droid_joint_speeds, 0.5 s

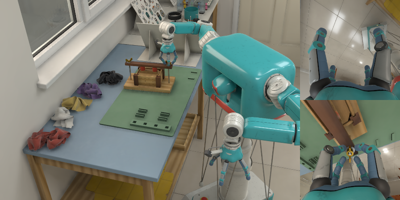R joints -48 63 61 139 92 -108 -139, 143 -509 180, 0 0 -100, -90 44 0, 31, tips 0 -21 124, 24 0 123, 0 23 123, -24 0 123. L joints 64 91 -54 117 -79 90 -17, 384 396 215, 0 0 -100, 51 -86 0, 126, tips 0 73 123, 73 0 123, 0 -73 123, -73 0 123. Torso joints 422. Base. Camera 1036 1161 1224, -34 -75 -57, -89 45 -6

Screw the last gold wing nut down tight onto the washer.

[0.00, 0.00, 0.00, 0.00, 0.00, 0.00, 0.00, 0.81, 0.000, 0.000, -0.001, -0.004, 0.000, 0.000, 0.000, -0.005, 0.000, 0.004, 0.000, 0.000, 0.00, 0.00, 0.00, 0.00, 0.00, 0.00, 0.00, 0.00, 0.000, 0.000, 0.000, 0.000, 0.000, 0.000, 0.000, 0.000, 0.000, 0.000, 0.000, 0.000, 0.000, 0.000, 0.000, 0.000]
